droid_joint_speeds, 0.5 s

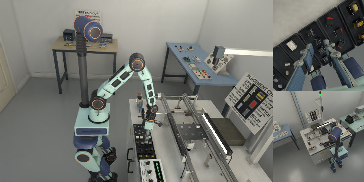R joints 2 34 -1 129 -16 19 -152, 385 -46 29, -3 -10 -99, -28 -96 10, 29. Torso joints 377. Base. Camera 118 -1007 1066, 13 84 -53, 99 -10 9

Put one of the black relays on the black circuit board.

[-0.01, 0.10, -0.02, -0.01, -0.03, -0.09, 0.03, 0.83, 0.000, 0.000, 0.000, 0.000]
